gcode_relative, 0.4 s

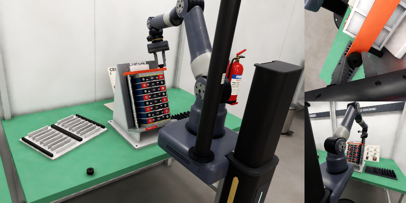R 508 -109 353, -41 1 -91, 67 68 -29, 29. Base. Camera -501 746 704, 71 -58 -40, -60 -80 8

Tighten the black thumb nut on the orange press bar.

G91 G1 X0.1 Y0.8 Z0.1 A-17.6 B-6.2 C-42.5 S22.8
